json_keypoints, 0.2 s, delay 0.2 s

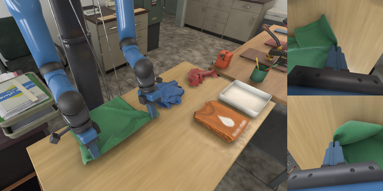R 501 -256 88, 28 0 -96, -96 0 -28, 3. L 502 36 89, 29 0 -96, 96 0 29, 3. Base. Camera 851 -333 650, -56 50 -66, 66 75 0
{"right": {"points": [467.5, -256.8, 203.1, 512.4, -256.3, 91.3, 490.5, -256.3, 84.8]}, "left": {"points": [467.8, 36.0, 203.6, 513.4, 35.9, 92.0, 491.3, 35.9, 85.3]}, "base": [0.0, 0.0, 0.000]}

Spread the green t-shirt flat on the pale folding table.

{"right": {"points": [518.5, -257.3, 168.7, 537.6, -257.0, 49.7, 515.9, -256.9, 48.3]}, "left": {"points": [518.8, 35.8, 169.2, 537.9, 36.0, 50.3, 516.8, 36.0, 48.7]}, "base": [-0.1, 0.0, 0.000]}
